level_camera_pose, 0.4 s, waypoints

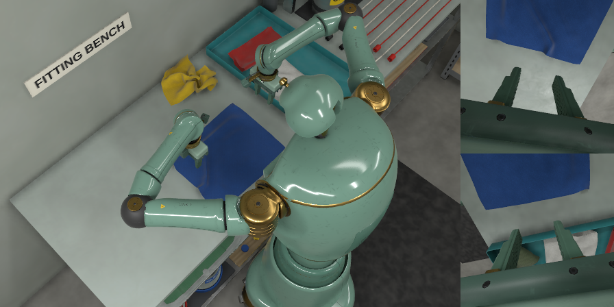R 127 1380 1017, -1 100 1, -72 -1 69, 48. L -116 1380 763, -1 100 2, 72 2 -69, 48. Base. Camera 2330, 1 87 49, 100 -1 0
R532845504499600501428499569048 L471845441499600502572502431048 B500500500

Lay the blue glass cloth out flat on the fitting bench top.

R531847504499600500428499570048 L473847440499600501572501431046
